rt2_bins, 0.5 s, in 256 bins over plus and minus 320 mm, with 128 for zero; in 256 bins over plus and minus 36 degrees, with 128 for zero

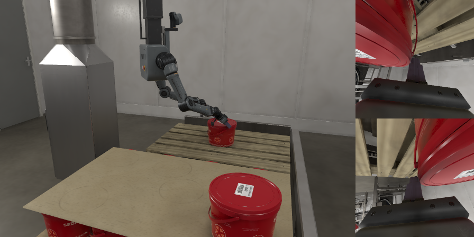R 612 -179 655, 71 -1 -70, 2 100 0, 0. L 620 108 657, 71 -1 -70, 2 100 1, 0. Base. Camera -500 -2178 1412, 29 91 -29, 95 -31 0

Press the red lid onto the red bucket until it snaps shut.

0 128 139 137 126 128 128 254 128 117 137 127 128 129 255 128 128 128
